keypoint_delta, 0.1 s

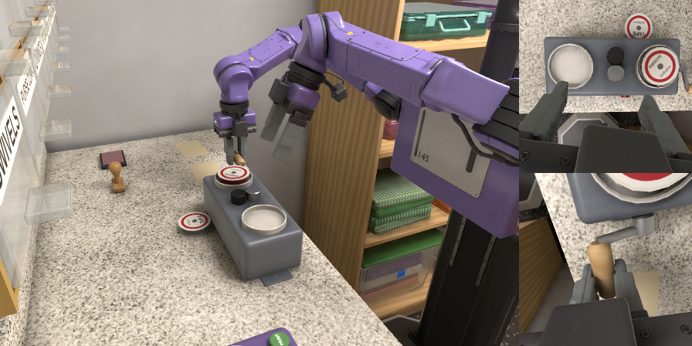R -57 436 896, 1 100 0, -92 1 -39, 23. L 31 304 690, -38 92 -9, -22 0 97, 84. Camera 1405, 0 47 88, 100 -1 0

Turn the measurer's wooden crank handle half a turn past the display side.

R484480493496500497504500501 L501500500
